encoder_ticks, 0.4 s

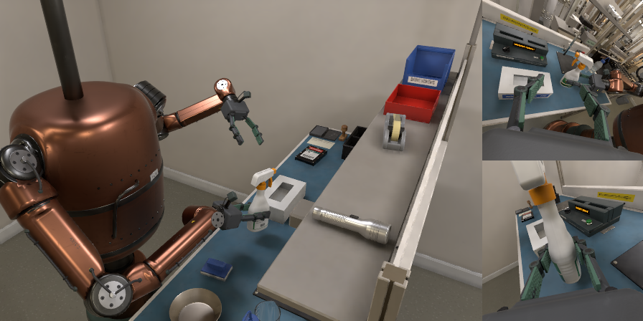R joints 43 11 -66 97 -162 32 25, 407 324 995, 36 86 -35, 93 -37 2, 49. L joints -35 33 59 111 -70 86 -42, 262 515 1152, 73 -49 -47, -38 -87 30, 88. Torso joints 532. Camera 917 -644 1864, -44 73 -52, 86 51 -1
2540,2172,1293,3148,202,2413,2338,49,1650,2423,2720,3316,1247,3025,1566,88,532

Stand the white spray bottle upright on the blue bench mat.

2463,2152,1331,3120,190,2352,2259,40,1650,2422,2720,3318,1247,3024,1566,88,532
